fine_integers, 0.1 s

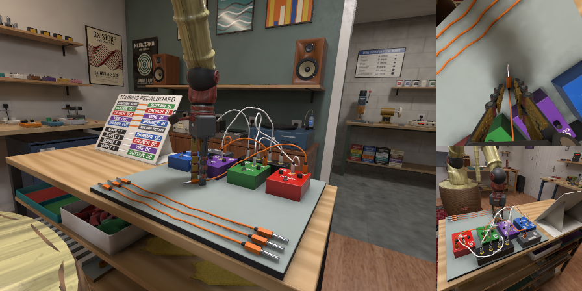R 595 176 34, 0 0 -100, 54 84 0, 24. Camera 120 -207 253, 81 55 -20, 57 -82 4
59502,17618,3428,-8783,-30159,10,2433

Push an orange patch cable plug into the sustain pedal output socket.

59466,17659,2979,-8787,-30136,28,35
